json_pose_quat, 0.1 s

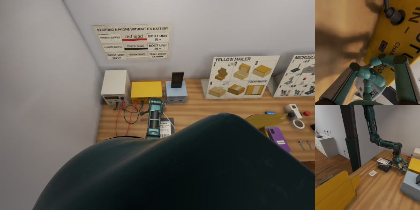R 409 -336 30, 47 -53 -71, 38 -60 70, 26, tips 0 28 103, 13 8 135, -18 10 138. Base. Head -42 62. Camera 77 -42 848, 35 -31 -88, -67 -74 0
{"arm": {"position": [0.409, -0.336, 0.030], "rotation": [0.350, 0.882, 0.275, 0.155], "gripper": 0.026, "thumb": [0.000, 0.028, 0.103], "index": [0.013, 0.008, 0.135], "middle": [-0.018, 0.010, 0.138]}, "base": [0.000, 0.000, 0.000], "head": [-0.732, 1.081]}

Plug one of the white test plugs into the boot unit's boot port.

{"arm": {"position": [0.407, -0.336, 0.029], "rotation": [0.349, 0.883, 0.274, 0.155], "gripper": 0.011, "index": [0.005, 0.003, 0.129], "middle": [-0.005, 0.003, 0.129]}, "head": [-0.729, 1.081]}
